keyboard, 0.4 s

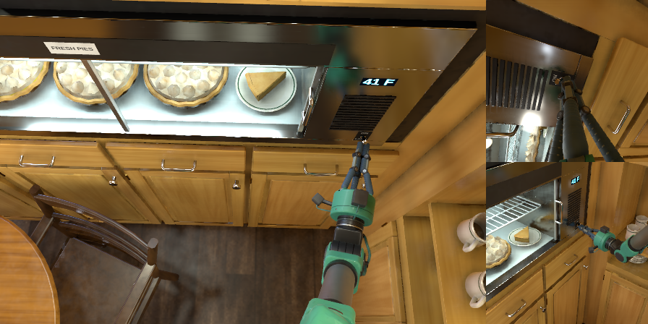R 315 988 413, 25 4 97, 84 49 -24, 2. Camera 1349, 1 94 35, 100 -1 0

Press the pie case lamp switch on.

> a10 s30 x2
